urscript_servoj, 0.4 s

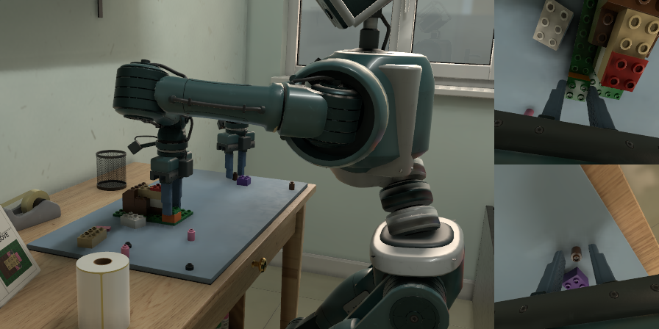R joints 87 69 -100 102 -93 78 -121, 434 -362 33, 0 0 -100, -42 -91 0, 36. L joints 96 23 -108 101 -87 74 -104, 427 58 51, 0 0 -100, -1 -100 0, 31. Torso joints 298. Base. Camera -134 1160 449, 32 -92 -23, -94 -34 4
servoj([1.5225, 1.1979, -1.7412, 1.7845, -1.6306, 1.3659, -2.1153]) # right
rq_move(172) # right
servoj([1.6822, 0.4080, -1.8762, 1.7687, -1.5169, 1.2950, -1.8174]) # left
rq_move(183) # left
set_torso([0.298])
set_base([0.000, 0.000, 0.0000])

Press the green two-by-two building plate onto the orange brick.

servoj([1.5217, 1.1977, -1.7417, 1.7840, -1.6312, 1.3647, -2.1153]) # right
servoj([1.6802, 0.4065, -1.8773, 1.7668, -1.5184, 1.2941, -1.8173]) # left
rq_move(148) # left
